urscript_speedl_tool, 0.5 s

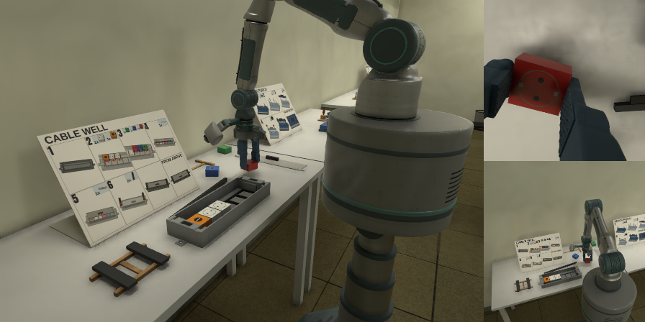R 10 420 1139, 0 100 1, -73 1 -68, 49. Base. Camera 469, 0 34 94, 100 0 0

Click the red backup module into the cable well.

speedl(in_tool([0.031, 0.029, -0.083, -0.02, -0.01, -0.27]), a=5)
rq_move(154)
set_base([0.000, 0.000, 0.000])
